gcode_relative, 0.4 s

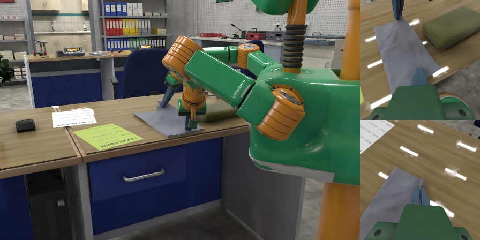R 507 -363 175, 51 -18 -84, -35 -94 -1, 3. L 354 -186 152, 28 -61 -74, -92 -40 -1, 0. Camera 67 771 476, 30 -91 -29, -95 -31 -1

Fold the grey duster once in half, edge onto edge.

T1 G91 G1 X0.7 Y-0.5 Z-7.1 A0.0 B0.0 C0.0 S0.0
